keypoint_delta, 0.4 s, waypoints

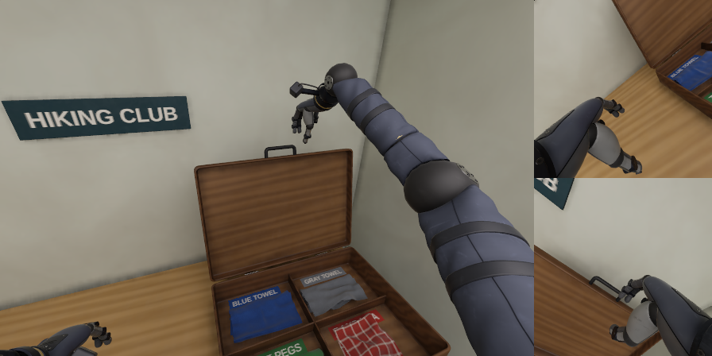R 110 164 698, -9 96 26, -29 -27 92, 49, tips 15 15 124, 24 79 125, 6 79 125, -10 40 66, -22 39 60. L -343 511 229, 4 100 2, 24 1 -97, 90, tips 15 6 124, 24 -99 125, 6 -99 125, -10 -40 66, -21 -39 60. Base. Head -18 25. Camera 838, 0 42 91, 100 0 0

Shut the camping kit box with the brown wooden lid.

R495506510499498503501502495t500500500i500499500m500500500r500500500l500500500 L496504508500498502502500494m500500500r500500499l500500500 B581500505 E500500
